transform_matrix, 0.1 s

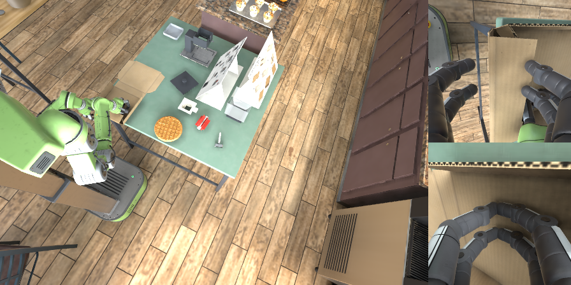R 462 -4 774, 54 2 -84, -84 -2 -54, 0, tips 18 -7 146, 18 2 144, -18 2 144, -18 -7 146. L 337 97 819, 34 -1 -94, 94 1 34, 59, tips 18 38 146, 18 -37 147, -18 -37 146, -18 38 146. Base. Camera -22 -723 2064, 38 7 -92, 43 -89 11
right matrix: 0.023 -0.841 0.541 0.462 -1.000 -0.017 0.017 -0.004 -0.005 -0.541 -0.841 0.774; gripper: 0.000; thumb: 0.018 -0.007 0.146; index: 0.018 0.002 0.144; middle: -0.018 0.002 0.144; ring: -0.018 -0.007 0.146
left matrix: -0.010 0.940 0.341 0.337 1.000 0.013 -0.009 0.097 -0.013 0.341 -0.940 0.819; gripper: 0.059; thumb: 0.018 0.038 0.146; index: 0.018 -0.037 0.147; middle: -0.018 -0.037 0.146; ring: -0.018 0.038 0.146
base: 0.000 0.000 0.000

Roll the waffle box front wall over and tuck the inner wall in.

right matrix: 0.012 -0.835 0.550 0.459 -1.000 -0.010 0.008 -0.007 -0.001 -0.550 -0.835 0.757; thumb: 0.018 0.019 0.131; index: 0.018 -0.029 0.122; middle: -0.018 -0.030 0.121; ring: -0.018 0.030 0.121
left matrix: -0.012 0.952 0.304 0.338 1.000 0.011 0.002 0.099 -0.001 0.304 -0.953 0.807; gripper: 0.060; thumb: 0.018 0.038 0.147; ring: -0.018 0.042 0.148
